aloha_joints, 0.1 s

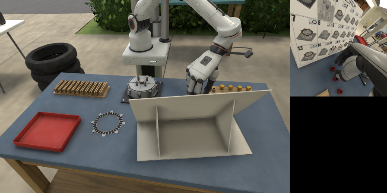R joints -48 39 76 -64 86 83, 601 397 66, 0 -1 -100, 70 -71 0, 26, tips 22 43 177, 34 89 178, 9 90 178, -14 57 94, -30 56 84. Torso joints 475. Base. Camera 1305 315 636, -75 -19 -64, -19 98 -7
[-0.835, 0.684, 1.320, -1.121, 1.503, 1.443, 0.19, 0.022, 0.043, 0.177, 0.034, 0.089, 0.178, 0.009, 0.090, 0.178, -0.014, 0.057, 0.094, -0.030, 0.056, 0.084, 0.475, 0.000, 0.000, 0.000]

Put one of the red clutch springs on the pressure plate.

[-0.834, 0.702, 1.325, -1.117, 1.479, 1.466, 0.19, 0.021, 0.043, 0.177, 0.034, 0.090, 0.178, 0.009, 0.090, 0.178, -0.014, 0.057, 0.094, -0.030, 0.056, 0.084, 0.475, 0.000, 0.000, 0.000]
